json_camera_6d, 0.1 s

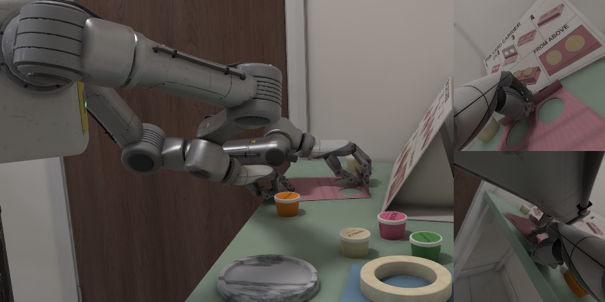R 110 135 1599, 39 84 38, 83 -50 24, 0, tips 27 85 102, 32 121 130, 5 44 71, -11 41 63. L 331 78 1642, 53 82 20, -84 51 17, 0, tips 20 -55 130, 25 -69 134, 6 -69 134, -11 -71 131. Base. Camera 1334, -6 -96 -26
{"right": {"position": [0.110, 0.135, 1.599], "rotation": [-0.392, -0.228, 0.891, 0.834, -0.497, 0.240], "gripper": 0.000, "thumb": [0.027, 0.085, 0.102], "index": [0.032, 0.121, 0.130], "middle": [0.005, 0.044, 0.071], "ring": [-0.011, 0.041, 0.063]}, "left": {"position": [0.331, 0.078, 1.642], "rotation": [-0.038, 0.264, -0.964, -0.845, 0.506, 0.172], "gripper": 0.000, "thumb": [0.020, -0.055, 0.130], "index": [0.025, -0.069, 0.134], "middle": [0.006, -0.069, 0.134], "ring": [-0.011, -0.071, 0.131]}, "base": [0.000, 0.000, 0.000]}

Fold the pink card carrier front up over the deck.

{"right": {"position": [0.111, 0.140, 1.599], "rotation": [-0.398, -0.219, 0.891, 0.841, -0.475, 0.258], "gripper": 0.000, "thumb": [0.027, 0.085, 0.102], "index": [0.031, 0.113, 0.133], "middle": [0.006, 0.044, 0.070], "ring": [-0.011, 0.041, 0.063]}, "left": {"position": [0.329, 0.073, 1.642], "rotation": [-0.033, 0.264, -0.964, -0.844, 0.510, 0.169], "gripper": 0.000, "thumb": [0.017, -0.057, 0.129], "index": [0.024, -0.063, 0.132], "middle": [0.006, -0.065, 0.133], "ring": [-0.011, -0.069, 0.131]}, "base": [0.000, 0.000, 0.000]}
